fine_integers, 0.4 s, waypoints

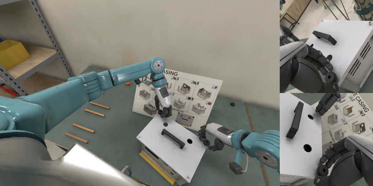R 394 -110 1009, 0 -1 -100, 66 75 -1, 28, tips 15 25 124, 24 68 126, 6 68 125. L 444 109 1010, 0 1 -100, 52 85 1, 28, tips 15 -26 124, 24 -68 126, 7 -68 125. Base. Head 28 48. Camera 97 38 1515, 59 32 -74, 47 -88 0
39438,-11012,100947,11129,29376,-178,2812,1485,2508,12399,2417,6829,12576,645,6811,12534,44410,10906,101040,-8557,-30226,-202,2751,1498,-2580,12409,2408,-6846,12560,663,-6816,12533,0,0,0,4918,8309

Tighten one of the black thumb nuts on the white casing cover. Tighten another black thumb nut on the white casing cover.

39495,-10997,101065,-2100,31342,-33,2774,1482,2503,12372,2414,6776,12529,636,6858,12524,44388,10830,101028,4838,-31033,-50,2843,1497,-2482,12410,2403,-6795,12518,627,-6785,12495,-1,19,-2,4912,8309
